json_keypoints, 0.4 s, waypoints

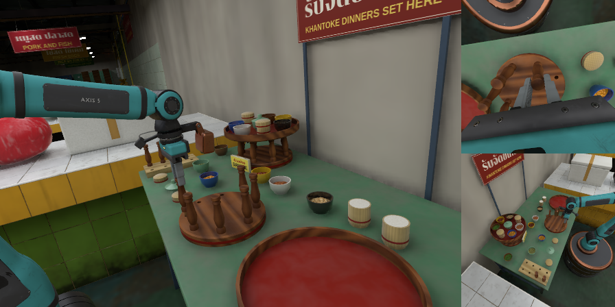R 428 91 153, 0 0 -100, 0 100 0, 25. Base. Camera 233 -664 465, 42 85 -31, 87 -48 -13
{"arm": {"points": [428.0, 91.6, 272.9, 428.3, 69.0, 153.0, 428.1, 113.5, 152.9]}, "base": [0.0, 0.0, 0.000]}

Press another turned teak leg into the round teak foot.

{"arm": {"points": [427.9, 91.5, 253.0, 427.9, 81.1, 133.0, 427.9, 101.1, 132.9]}, "base": [0.0, -0.1, 0.000]}
